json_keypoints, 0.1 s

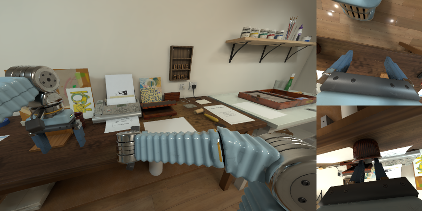R 480 -51 59, 84 -16 -53, 18 98 0, 30. L 425 203 119, 0 0 -100, 0 100 0, 94. Camera 61 -26 390, 88 -26 -40, -29 -96 0
{"right": {"points": [379.9, -32.5, 122.6, 475.6, -76.0, 59.4, 484.7, -26.5, 59.2]}, "left": {"points": [424.9, 203.2, 239.0, 424.6, 260.1, 119.0, 424.7, 146.1, 119.0]}}

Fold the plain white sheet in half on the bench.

{"right": {"points": [379.9, -32.8, 122.9, 474.9, -79.1, 59.5, 485.1, -23.7, 59.3]}, "left": {"points": [424.6, 202.9, 239.1, 424.5, 260.0, 119.1, 424.5, 146.0, 119.1]}}
